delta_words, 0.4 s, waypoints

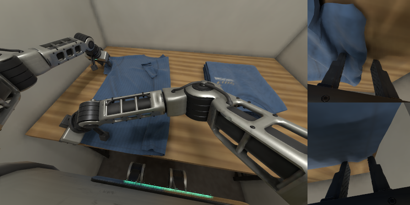R -318 382 156, -73 68 4, -6 0 -100, 31. L -308 377 607, 0 85 53, -99 -9 14, 43. Base. Head 8 52. Camera 400, 0 79 61, 100 0 0

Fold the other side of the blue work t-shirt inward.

R right 1 down 1 away 2 tipaway 0 close 11 L right 2 tipaway 0 close 14 E500500
